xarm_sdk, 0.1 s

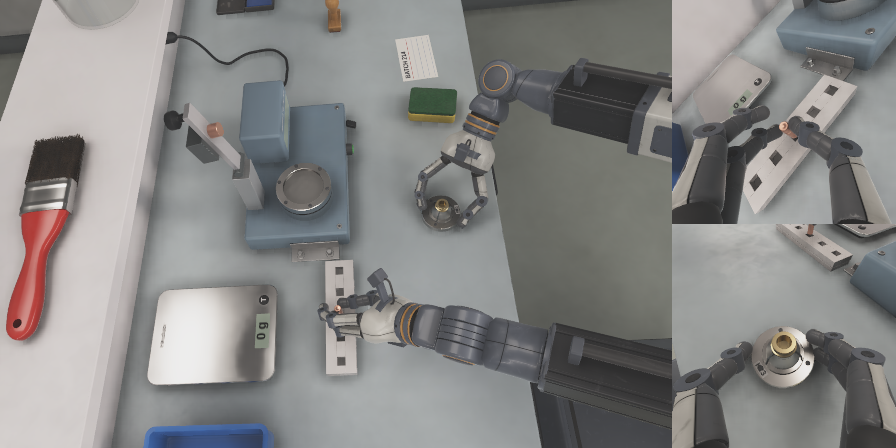R 559 -323 21, 44 63 -63, 85 -52 8, 63, tips 0 -44 146, 12 32 146, -12 40 147. L 748 -132 57, 72 -38 -58, -67 -61 -43, 12, tips 0 13 145, 12 -23 146, -12 -8 147. Camera 672 145 889, 8 -46 -88, -99 2 -10
right.set_servo_cartesian([558.6, -323.1, 20.7, 173.2, -50.3, 63.9])
right.set_gripper_position(422)
right.move_thumb(0.0, -43.9, 145.5)
right.move_index(11.5, 31.5, 146.1)
right.move_middle(-11.5, 40.0, 147.0)
left.set_servo_cartesian([747.9, -131.9, 57.3, -143.9, -43.8, -74.5])
left.set_gripper_position(81)
left.move_thumb(0.0, 13.4, 145.5)
left.move_index(11.5, -23.4, 146.3)
left.move_middle(-11.5, -8.0, 146.8)

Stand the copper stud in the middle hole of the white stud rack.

right.set_servo_cartesian([558.3, -322.8, 20.7, 173.2, -50.3, 63.8])
right.set_gripper_position(321)
right.move_thumb(0.0, -41.8, 145.5)
right.move_index(11.5, 31.8, 146.1)
right.move_middle(-11.5, 32.6, 145.9)
left.set_servo_cartesian([747.4, -131.9, 55.7, -143.9, -43.8, -74.5])
left.set_gripper_position(0)
left.move_thumb(0.0, 7.0, 143.5)
left.move_index(11.5, -23.6, 146.1)
left.move_middle(-11.5, 2.4, 142.6)
